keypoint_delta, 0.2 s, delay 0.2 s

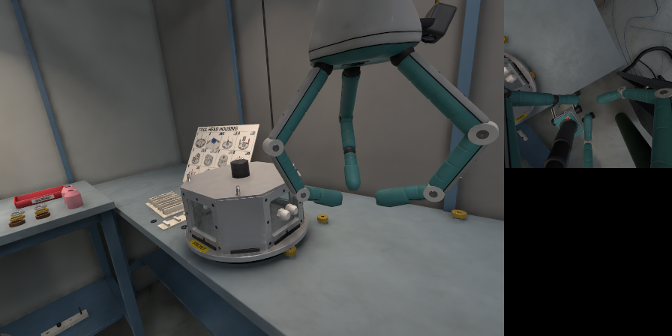R 95 116 213, 2 100 3, -26 4 -97, 34, tips 0 -23 168, 20 12 168, -20 12 168. Base. Camera 328, -3 25 97, 99 10 0

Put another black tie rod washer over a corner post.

R409493608491501497503500503t500500500i500500500m500500500 B500500500
